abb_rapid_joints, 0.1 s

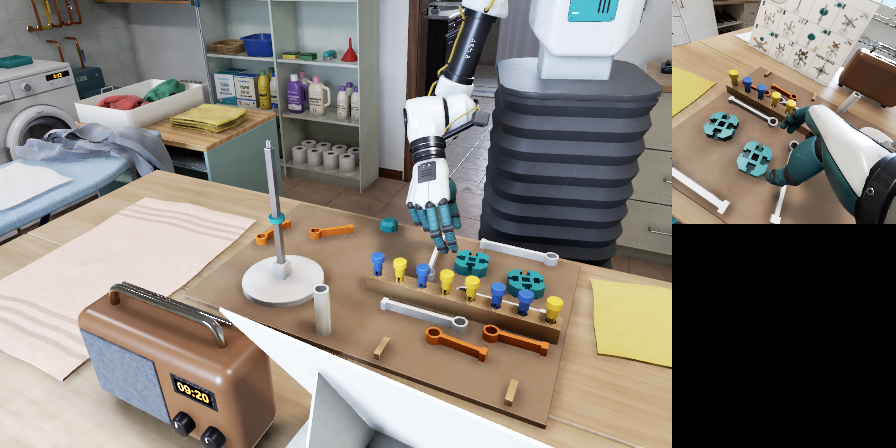R joints -5 16 120 24 -72 23, 426 -233 87, 4 35 -93, 99 -12 0, 70, tips 15 4 125, 23 90 126, 7 89 125, -10 40 66, -22 39 60. Torso joints 463. Base. Camera 1229 -232 553, -84 -23 -49, -24 97 -4
MoveAbsJ [-4.7,16.4,119.6,24.5,-72.3,23.1], vmax, fine, tool0;
g_MoveTo 70.3;
Set_thumb [14.6,3.9,124.7];
Set_index [23.3,89.5,125.7];
Set_middle [6.5,89.0,125.2];
Set_ring [-9.9,39.8,65.9];
Set_little [-21.5,38.9,59.6];
Set_torso [463.2];
Set_base [0.0,0.0,0.0];

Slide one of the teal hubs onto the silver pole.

MoveAbsJ [-8.7,16.1,119.7,28.6,-66.5,24.5], vmax, fine, tool0;
Set_thumb [14.7,4.0,124.7];
Set_index [23.3,89.7,125.7];
Set_middle [6.5,89.2,125.3];
Set_ring [-9.9,40.3,66.1];
Set_little [-21.1,39.4,59.2];
Set_base [0.1,0.1,0.0];
